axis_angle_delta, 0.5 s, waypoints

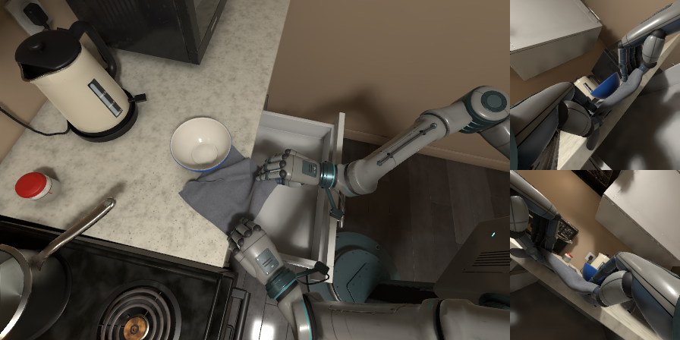R 588 266 939, 58 51 -64, 48 42 77, 0, tips 18 47 121, 21 61 122, 4 51 124, -13 50 120, -28 52 107. L 531 379 928, 69 -3 -73, -72 4 -69, 0, tips 19 -46 122, 21 -60 122, 4 -49 124, -13 -48 120, -28 -51 106. Camera 461 439 1480, 27 -29 -92, -66 -75 5

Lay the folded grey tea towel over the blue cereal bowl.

right position: 0.0 0.0 0.0; thumb: -0.1 1.7 -0.9; index: -0.1 -0.6 -0.1; middle: 0.1 -0.9 -0.3; ring: 0.0 0.0 0.0; little: 0.0 0.0 0.0
left position: -0.1 -0.1 0.0; rotation: -0.43 -0.89 -0.17 0.5; thumb: -0.2 -1.4 -0.7; index: 0.0 0.8 -0.1; middle: 0.0 0.4 -0.3; ring: 0.0 -0.2 0.1; little: 0.0 -0.1 0.1
